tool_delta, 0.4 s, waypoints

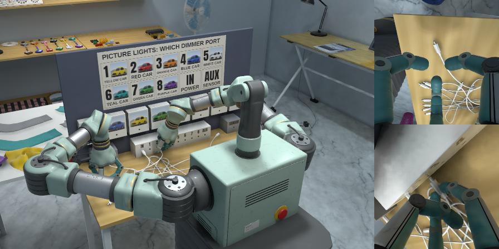R -117 880 1439, -35 90 25, 60 42 -68, 21, tips 0 27 98, 8 9 148, -15 6 151. L -292 817 1098, 0 100 0, -87 0 50, 28, tips 0 22 132, 19 -11 132, -19 -11 133. Base. Camera 924, 0 47 88, 100 0 0

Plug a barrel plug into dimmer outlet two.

R501495502500500500485t500500500i495498498m506500498 L500500500500500500501t500500500i500500500m500500500
